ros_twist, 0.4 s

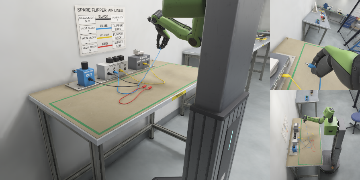R 491 -419 1035, 27 9 -96, -19 -97 -14, 7, tips 16 38 123, 23 61 125, 6 59 124, -10 43 56. Base. Camera -326 662 1245, 65 -66 -37, -72 -70 -1

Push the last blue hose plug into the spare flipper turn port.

twist: {linear: {x: 0.000, y: -0.001, z: -0.024}, angular: {x: 0.00, y: 0.00, z: 0.00}}
gripper: {position: 0.000}
thumb: {thumb_x: 0.000, thumb_y: 0.000, thumb_z: 0.000}
index: {index_x: 0.000, index_y: 0.000, index_z: 0.000}
middle: {middle_x: 0.000, middle_y: 0.000, middle_z: 0.000}
ring: {ring_x: 0.000, ring_y: 0.000, ring_z: 0.000}
cmd_vel: {linear: {x: 0.000, y: 0.000}, angular: {z: 0.000}}
